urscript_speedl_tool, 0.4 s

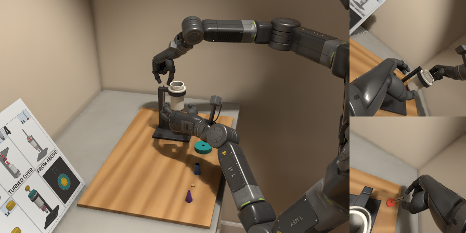R -44 546 1220, 0 100 0, -88 0 48, 11, tips 15 28 124, 15 65 125, 6 43 74, -10 40 66, -22 39 60. L 8 557 1042, -7 9 99, 100 0 7, 58, tips 15 -11 124, 24 -83 125, 6 -83 125, -10 -40 66, -21 -39 60. Base. Camera 700, 0 49 87, 100 1 0

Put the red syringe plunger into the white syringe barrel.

speedl(in_tool([-0.002, 0.001, 0.024, 0.00, 0.00, 0.00]), a=5) # right
rq_move(255) # right
set_thumb([0.004, 0.038, -0.010]) # right
set_index([0.007, -0.039, -0.010]) # right
set_middle([0.000, 0.000, -0.009]) # right
set_ring([0.000, 0.000, -0.008]) # right
set_little([0.001, 0.002, -0.006]) # right
speedl(in_tool([0.000, 0.000, 0.000, 0.00, 0.00, 0.00]), a=5) # left
rq_move(102) # left
set_thumb([0.000, 0.000, 0.000]) # left
set_index([0.000, 0.000, 0.000]) # left
set_middle([0.000, 0.000, 0.000]) # left
set_ring([0.000, 0.000, 0.000]) # left
set_little([0.000, 0.000, 0.000]) # left
set_base([0.000, 0.000, 0.000])
